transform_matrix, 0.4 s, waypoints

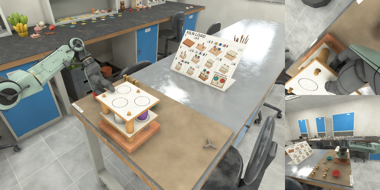R 578 -32 186, 25 -96 -14, 3 16 -99, 18, tips 19 38 149, 31 75 150, 8 75 150, -13 49 80. Base. Camera 274 -606 645, 52 61 -60, 77 -64 0
matrix: -0.967 0.029 0.255 0.578 -0.247 0.157 -0.956 -0.032 -0.068 -0.987 -0.144 0.186; gripper: 0.018; thumb: 0.019 0.038 0.149; index: 0.031 0.075 0.150; middle: 0.008 0.075 0.150; ring: -0.013 0.049 0.080
base: 0.000 0.000 0.000

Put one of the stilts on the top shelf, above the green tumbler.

matrix: -0.967 0.029 0.255 0.576 -0.247 0.157 -0.956 -0.023 -0.068 -0.987 -0.144 0.185; thumb: 0.019 0.037 0.148; index: 0.030 0.075 0.150
